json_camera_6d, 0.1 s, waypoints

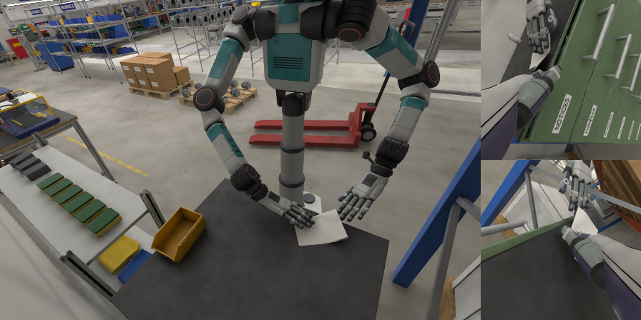R 152 220 803, 19 88 43, 92 -1 -39, 26, tips 56 104 74, 27 141 92, 4 149 97, -17 141 93, -39 121 81. L 426 170 789, 22 88 43, 90 -36 26, 26, tips 56 -104 74, 27 -140 92, 4 -150 97, -18 -142 93, -39 -121 80. Camera 1643, -12 -78 -62
{"right": {"position": [0.152, 0.220, 0.803], "rotation": [0.340, -0.468, 0.816, 0.920, -0.012, -0.391], "gripper": 0.026, "thumb": [0.056, 0.104, 0.074], "index": [0.027, 0.141, 0.092], "middle": [0.004, 0.149, 0.097], "ring": [-0.017, 0.141, 0.093], "little": [-0.039, 0.121, 0.081]}, "left": {"position": [0.426, 0.170, 0.789], "rotation": [-0.385, -0.324, 0.864, 0.896, -0.357, 0.265], "gripper": 0.026, "thumb": [0.056, -0.104, 0.074], "index": [0.027, -0.140, 0.092], "middle": [0.004, -0.150, 0.097], "ring": [-0.018, -0.142, 0.093], "little": [-0.039, -0.121, 0.080]}}

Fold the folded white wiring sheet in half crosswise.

{"right": {"position": [0.150, 0.226, 0.809], "rotation": [0.339, -0.466, 0.817, 0.921, -0.012, -0.389], "gripper": 0.026, "thumb": [0.055, 0.104, 0.074], "index": [0.027, 0.140, 0.093], "middle": [0.004, 0.150, 0.097], "ring": [-0.018, 0.141, 0.093], "little": [-0.039, 0.120, 0.081]}, "left": {"position": [0.426, 0.170, 0.789], "rotation": [-0.384, -0.319, 0.867, 0.894, -0.365, 0.261], "gripper": 0.026, "thumb": [0.056, -0.104, 0.074], "index": [0.027, -0.139, 0.093], "middle": [0.004, -0.151, 0.096], "ring": [-0.017, -0.141, 0.092], "little": [-0.039, -0.121, 0.080]}}
